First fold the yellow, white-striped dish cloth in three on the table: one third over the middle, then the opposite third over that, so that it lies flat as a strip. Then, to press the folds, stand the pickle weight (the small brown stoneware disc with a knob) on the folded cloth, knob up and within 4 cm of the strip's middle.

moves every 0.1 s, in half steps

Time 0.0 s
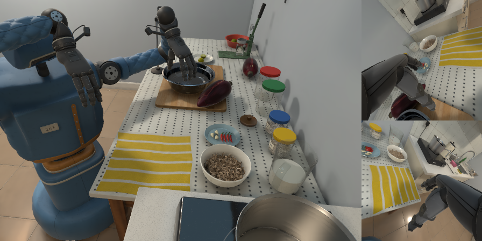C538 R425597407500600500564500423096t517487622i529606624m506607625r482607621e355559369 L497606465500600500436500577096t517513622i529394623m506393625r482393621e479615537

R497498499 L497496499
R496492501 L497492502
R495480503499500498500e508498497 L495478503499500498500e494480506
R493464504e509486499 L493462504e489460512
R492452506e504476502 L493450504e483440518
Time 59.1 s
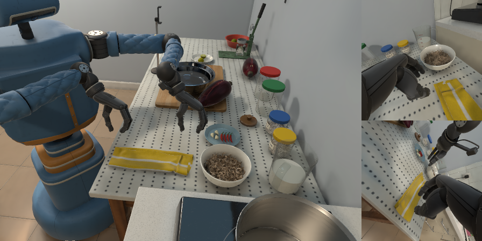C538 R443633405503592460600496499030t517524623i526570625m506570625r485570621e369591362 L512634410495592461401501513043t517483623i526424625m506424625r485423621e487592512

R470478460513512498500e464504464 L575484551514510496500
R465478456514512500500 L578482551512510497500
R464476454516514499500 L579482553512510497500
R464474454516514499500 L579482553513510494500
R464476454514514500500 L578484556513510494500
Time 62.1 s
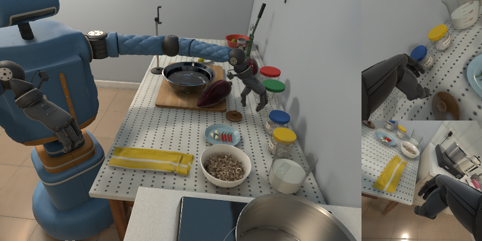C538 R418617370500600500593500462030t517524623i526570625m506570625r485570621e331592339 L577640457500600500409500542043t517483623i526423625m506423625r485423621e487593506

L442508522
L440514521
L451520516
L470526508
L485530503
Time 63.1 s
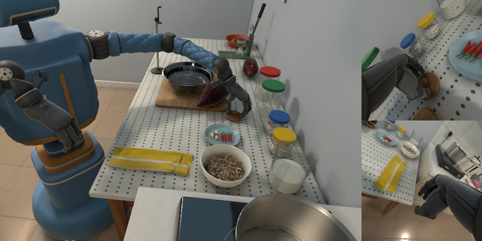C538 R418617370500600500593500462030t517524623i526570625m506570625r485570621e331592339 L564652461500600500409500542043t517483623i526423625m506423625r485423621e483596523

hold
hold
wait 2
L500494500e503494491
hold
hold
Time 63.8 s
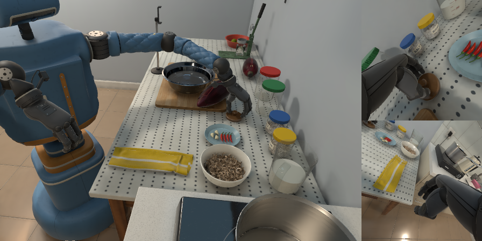C538 R417617370500600500593500462030t517524623i526570625m506570625r485570621e331592339 L565652461500600500409500542043t517483623i526423625m506423625r485423621e484595523

hold
Lt500496500i500502500m500503500r500503500
Lt500494500i500505500m500505500r500505500
Lt500494500m500505500r500505500
Lt500496500i500505500m500505500r500505500
Lt500501500i500504500m500505500r500505500
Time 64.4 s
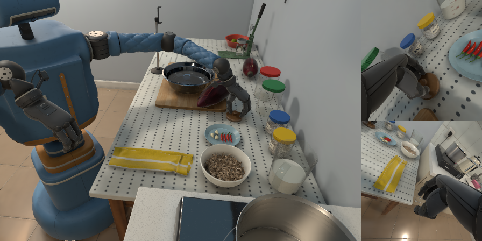C538 R417617370500600500593500462030t517524623i526570625m506570625r485570621e331592339 L565652461500600500409500542033t517478624i526428625m506429625r485428621e484595523

Li500504500m500505500r500506500
Li500504500m500505500r500506500
Li500504500m500505500r500506500
Li500504500m500505500r501506500
Li500505500m500505500r501506500
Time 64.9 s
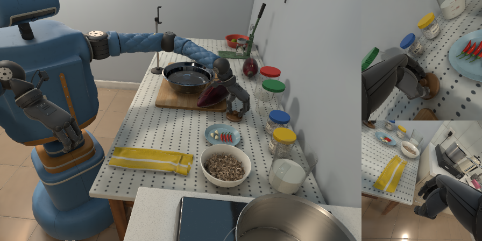C538 R417617370500600500593500462030t517524623i526570625m506570625r485570621e331592339 L565652461500600500409500542027t516480624i525435625m506437625r486438621e484595523

Li500505500m500505500r501506500
Li500505500m500505500r501506500
Li500505500m500506500r501506500
Li500505500m500506500r501506500
Li500505500m500506500
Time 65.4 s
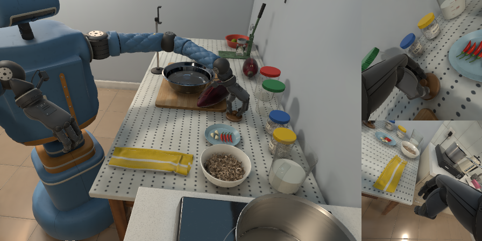C538 R417617370500600500593500462030t517524623i526570625m506570625r485570621e331592339 L565652461500600500409500542020t516480624i524443625m506445625r487447622e484595523

Li500505500m500500499
Li500505500
Lt501492499i500501499m500502499r500503499
Lt501489499i500502498m500504499
Lt501491499
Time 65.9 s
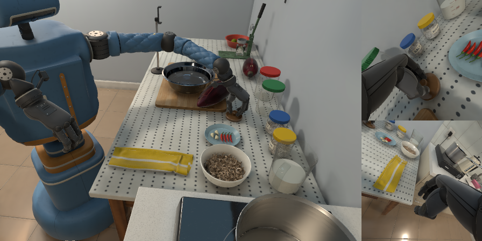C538 R417617370500600500593500462030t517524623i526570625m506570625r485570621e331592339 L565652461500600500409500542016t517478624i524444624m506446625r487451621e484595523

Lt500492499i500504499m500504499r500501500
L497496499t500491499i500505499
L497494499i500505498m500505498
L496484501
L494470499
L493456497t501490498
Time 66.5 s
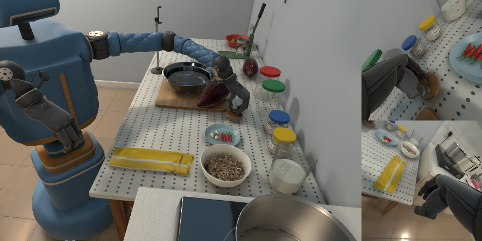C538 R418617370500600500593500462030t517524623i526570625m506570625r485570621e331592339 L564649461500600500409500542016t517478624i524445624m506446625r487452621e484594523

L492450496
L493456497t501489498
L494468499t500488497i500506498m500506497
L496482501t500487497
hold
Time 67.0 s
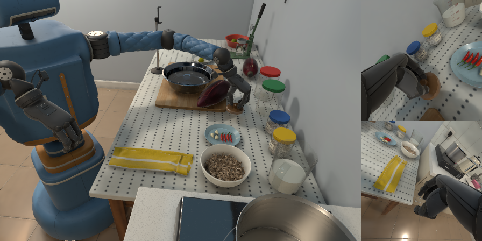C538 R417617370500600500593500462030t517524623i526570625m506570625r485570621e331592339 L564641460500600500409500542015t516477624i524445624m506446625r487452621e483592524

hold
L490482492500502500500
L480468485500504500500
L463458474500506500500
L449454464500506500500
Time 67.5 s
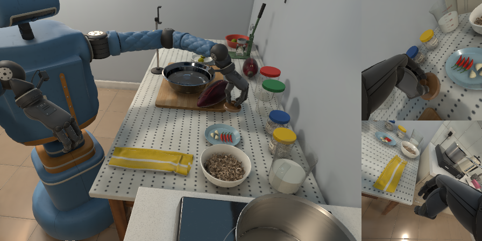C538 R418617370500600500593500462030t517524623i526570625m506570625r485570621e331592339 L559636457500600500410500545015t516477624i524445624m506446625r487452621e483591525

L434462453500506500500
L423478443500508500500
L420488438500510500500e503494491
L419496436500510500500e507492481
L417496438501508502500
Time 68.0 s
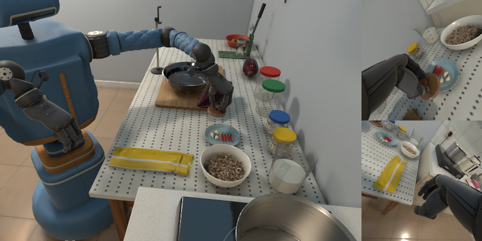C538 R418617370500600500593500462030t517524623i526570625m506570625r485570621e331592339 L537631439501600500415500552015t516477624i524445624m506446625r487452621e483590524

L417498438501508502500
L419498436498508501500
L419496436498508501500t501488498m500507496
L417496438500510500500
L418496439500510500500e511494452
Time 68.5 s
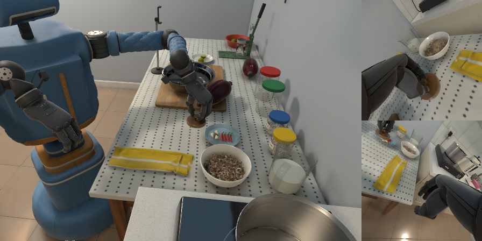C538 R417617370500600500593500462030t517524623i526570625m506570625r485570621e331592339 L515631422500600500419500559015t516477624i524445624m506446625r487452621e486590516

L418496439500508500500e510492447
L418496439500508500500e509494438
L417498438501508502500e507496435
L420500438501508502500e505496432
L421504440500508500500
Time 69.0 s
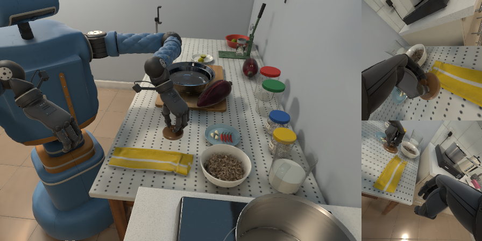C538 R417617370500600500593500462030t517524623i526570625m506570625r485570621e331591339 L493632404500600501424500565015t516477624i524445624m506446625r487452621e488588500

L425512442500508500500
L436522451498508501500
L449530464498508501500
L461538474500506500500
L468540478499506498500e495516467
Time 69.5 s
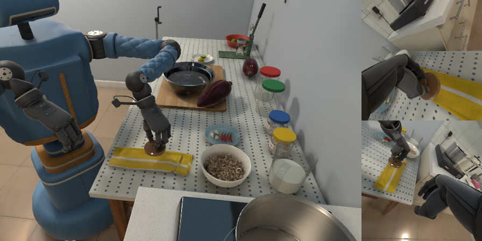C538 R417617370500600500593500462030t517524623i526570625m506570625r485570621e331592339 L478641393500600500428500570015t516477624i524445624m506446625r487452621e487592486

L478534486
L488526493
L494522499
L498520501
L498518501
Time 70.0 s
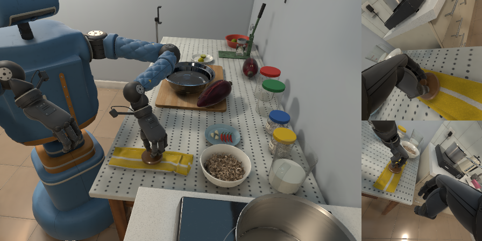C538 R417617370500600500593500462030t517524623i526570625m506570625r485570621e331592339 L476649391500600500429500571015t516477624i524445624m506446625r487452621e486595483

L498516501
L498506501
hold
hold
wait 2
L499498503
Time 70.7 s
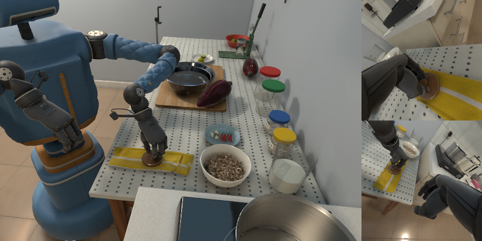C538 R417617370500600500593500462030t517524623i526570625m506570625r485570621e331592339 L476651391500600500429500571015t516477624i524445624m506446625r487452621e486596483

hold
Li500505498m500507496
hold
hold
Lt501494499i500502500m500504499
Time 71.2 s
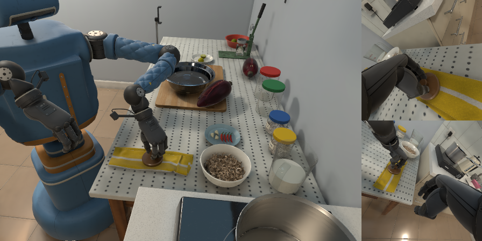C538 R417617370500600500593500462030t517524623i526570625m506570625r485570621e331592339 L477651391500600500429500571015t516477624i524445624m506446624r487452621e486597483

Lt499500500i500500501m500500501
Lt500501500i500499500m500499500r500499500
Lt500502500i500499499m500499499r500498500
Lt500502500i500498499m500498499r500497500
L498498501t500502500i500497500m500497500r500496500
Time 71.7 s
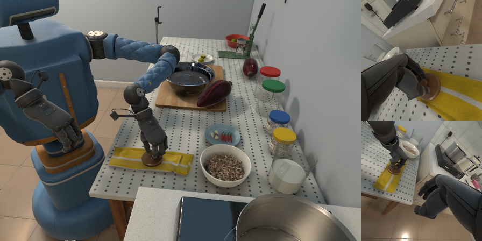C538 R417617370500600500593500462030t517524623i526570625m506570625r485570621e331592339 L477651391500600500429500571020t517480624i524443624m506444625r487450621e486597483

Lt500506499i501487500m500488500r499487500
Li501486500m500485500r498482501
Lt500502500i501489500r499486500
Lt500498500r499491500
Lt500496500r499494500
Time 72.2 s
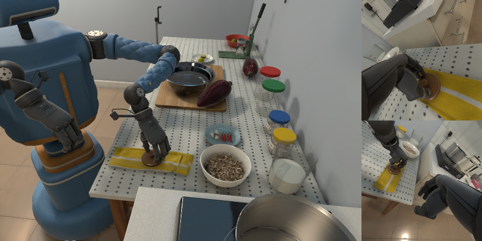C538 R417617370500600500593500462030t517524623i526570625m506570625r485570621e331592339 L477651391500600500429500571039t517484623i526429624m506429625r486432621e486597483

Lt500495500m500499500
L498488501
L498470501
L497452502
L498438504t500499500e501468502
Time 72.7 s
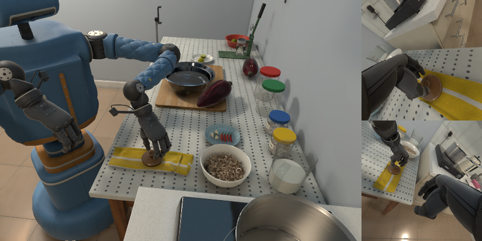C538 R417617370500600500593500462030t517524623i526570625m506570625r485570621e331592339 L476646391500600500429500571035t517479623i526428624m506428625r485428621e487594484

L496430512
L493428522
L490430538
L487430559
L484430573
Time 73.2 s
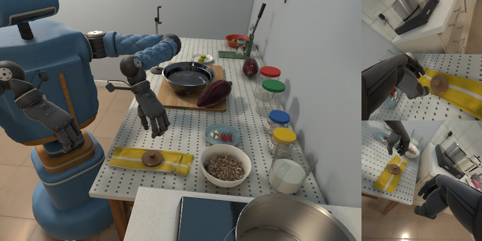C538 R417617370500600500593500462030t517524623i526570625m506570625r485570621e331592339 L475629398500600500429501571034t517479623i526428624m506428625r485428621e487586491

L480430578
L481434576e496472555
L484442569e495476554
L488454554e495486539
L491468537e496492522
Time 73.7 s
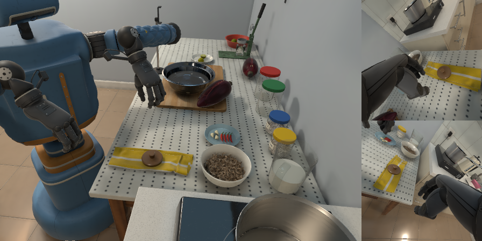C538 R417617370500600500593500462030t517524623i526570625m506570625r485570621e331592339 L471612418501600499429501571034t517479623i526428624m506428625r485428621e486580506

L495482521e497492509
Le499498498
L497496502
hold
L498498501
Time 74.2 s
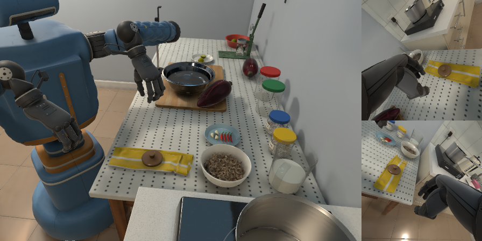C538 R417617370500600500593500462030t517524623i526570625m506570625r485570621e331592339 L470609422500600500429500571034t517479623i526428624m506428625r485428621e486579509

hold
hold
hold
hold
hold
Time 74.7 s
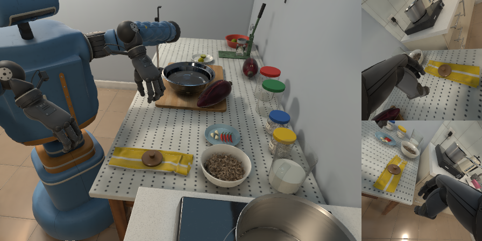C538 R417617370500600500593500462030t517524623i526570625m506570625r485570621e331592339 L470609422500600500429500571034t517479623i526428624m506428625r485428621e486579508

hold
hold
hold
hold
hold
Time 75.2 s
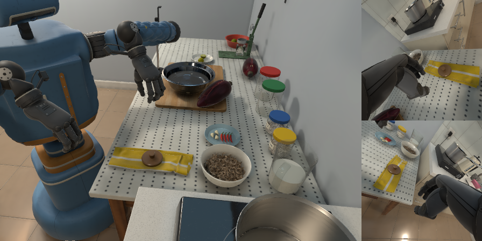C538 R417617370500600500593500462030t517524623i526570625m506570625r485570621e331592339 L470609422500600500429500571034t517479623i526428624m506428625r485428621e486579508

done
